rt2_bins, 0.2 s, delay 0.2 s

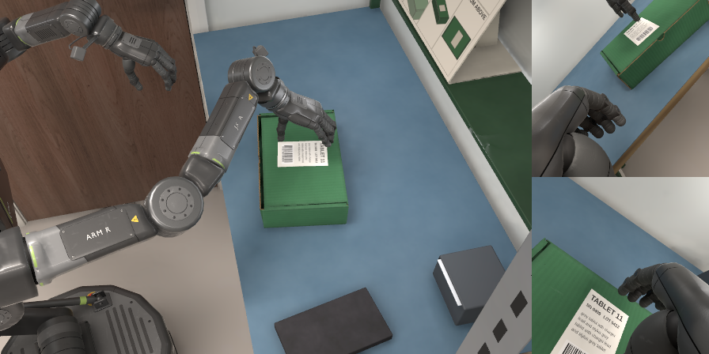R 700 -39 130, 0 1 -100, 93 -38 0, 84, tips 15 -3 124, 21 96 125, 4 96 126, -13 97 122, -27 96 107. L 445 248 153, 12 -8 -99, -84 53 -14, 60, tips 15 -9 125, 21 -84 126, 4 -84 125, -13 -85 122, -27 -87 109. Base. Camera 313 -782 1036, 23 58 -78, 91 -41 -4

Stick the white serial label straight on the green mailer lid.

0 103 126 140 128 128 128 0 128 126 128 128 130 128 128 130 128 128 130 128 128 129 128 128 128 128 128 128 128 94 128 128 128 128 128 128 128 128 128 128 128 128 128 128 128 128 128 128
